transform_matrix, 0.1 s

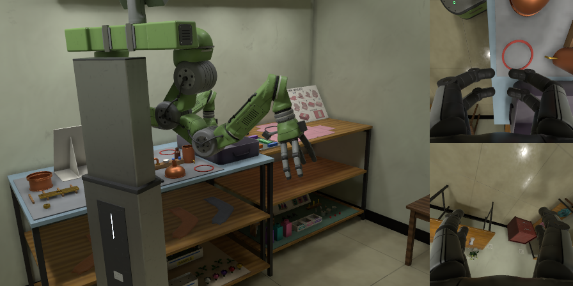R 103 -568 1069, 3 -34 -94, 100 8 0, 126, tips 18 -74 147, 18 74 147, -18 74 147, -18 -74 147. L 591 116 926, 0 0 -100, 38 92 0, 20, tips 19 18 130, 18 -18 130, -18 -18 130, -18 18 131. Base. Camera -955 -977 1454, 80 55 -26, 56 -83 -4
right matrix: -0.075 0.997 0.031 0.103 0.937 0.082 -0.339 -0.568 -0.340 0.004 -0.940 1.069; gripper: 0.126; thumb: 0.018 -0.074 0.147; index: 0.018 0.074 0.147; middle: -0.018 0.074 0.147; ring: -0.018 -0.074 0.147
left matrix: -0.923 0.385 0.004 0.591 0.385 0.923 0.000 0.116 -0.004 0.002 -1.000 0.926; gripper: 0.020; thumb: 0.019 0.018 0.130; index: 0.018 -0.018 0.130; middle: -0.018 -0.018 0.130; ring: -0.018 0.018 0.131
base: 0.000 0.000 0.000

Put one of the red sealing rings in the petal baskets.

right matrix: -0.077 0.997 0.029 0.105 0.938 0.082 -0.338 -0.569 -0.339 0.001 -0.941 1.068
left matrix: -0.923 0.385 0.002 0.592 0.385 0.923 0.001 0.118 -0.002 0.002 -1.000 0.919; gripper: 0.021; thumb: 0.019 0.019 0.130; middle: -0.018 -0.018 0.131; ring: -0.018 0.018 0.130
